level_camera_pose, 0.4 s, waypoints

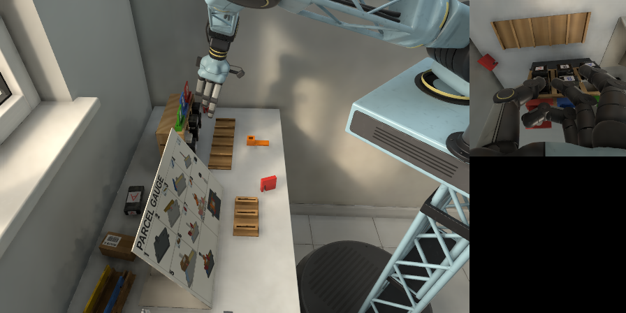R -101 624 1008, -24 97 2, -18 -2 -98, 10, tips 0 -17 176, 30 67 179, 0 17 178, -30 -25 119. Base. Camera 840, 0 67 74, 100 0 0
R475656502476597502482498402010t500500500i500500500m500500500r500500500 B500500500

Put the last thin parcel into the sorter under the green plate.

R470637488478597506452495412010t500501500
